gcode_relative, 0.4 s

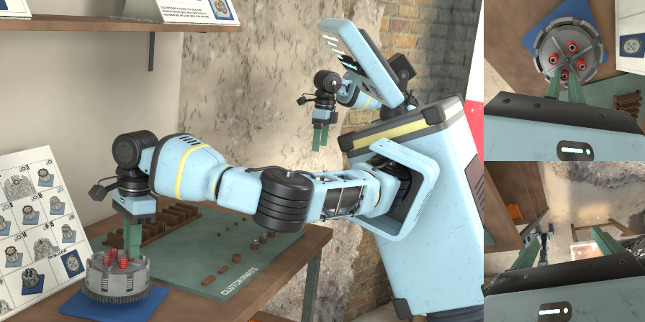R 417 -359 191, 0 0 -100, 11 -99 0, 100. L 468 587 112, 0 0 -100, 85 -52 0, 15. Base. Camera -226 1566 602, 42 -88 -24, -89 -45 9

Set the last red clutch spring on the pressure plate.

T2 G91 G1 X-0.2 Y0.4 Z-2.9 A0.0 B0.0 C0.0 S0.0
